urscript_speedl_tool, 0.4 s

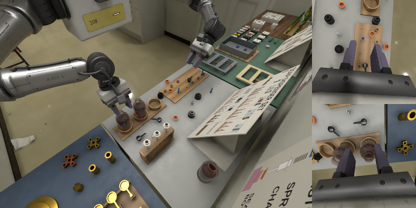R -140 424 323, 22 95 -21, -71 0 -70, 42. L 165 426 595, -54 71 -45, -64 0 77, 32. Base. Camera 608, -3 78 63, 100 3 0

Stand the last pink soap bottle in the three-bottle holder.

speedl(in_tool([0.218, -0.048, 0.066, 0.07, 0.32, -0.14]), a=5) # right
rq_move(136) # right
speedl(in_tool([0.000, 0.000, 0.000, 0.00, 0.00, 0.00]), a=5) # left
rq_move(167) # left
set_base([0.000, 0.000, 0.000])
